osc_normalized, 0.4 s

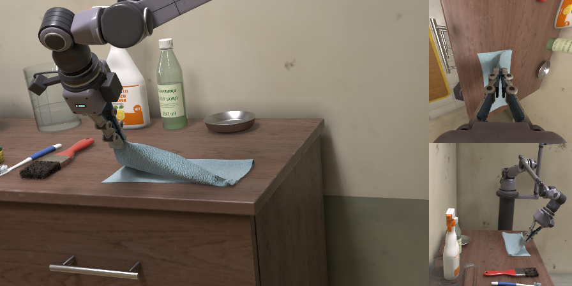R 660 26 78, 5 -55 -83, 3 -83 55, 2. Camera 87 965 363, 37 -89 -28, -93 -36 -10

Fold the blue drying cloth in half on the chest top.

[0.005, 0.014, -0.014, -0.015, 0.011, 0.015, 1.00]
